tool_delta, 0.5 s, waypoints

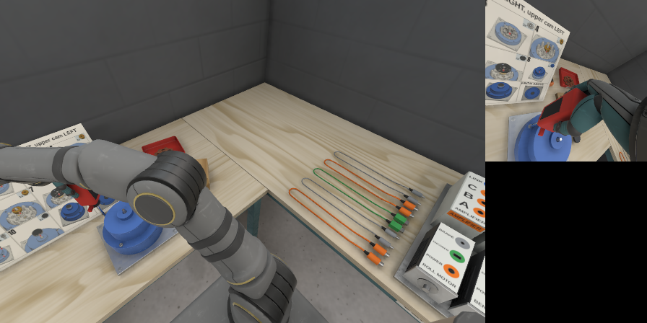R -424 440 343, -5 100 -3, 9 3 100, 36, tips 7 14 104, 20 61 105, 5 64 106. Base. Camera 670, 0 71 70, 100 0 0

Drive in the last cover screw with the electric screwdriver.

R501520484500501510485t509536487i498482494m499480492 B500500500
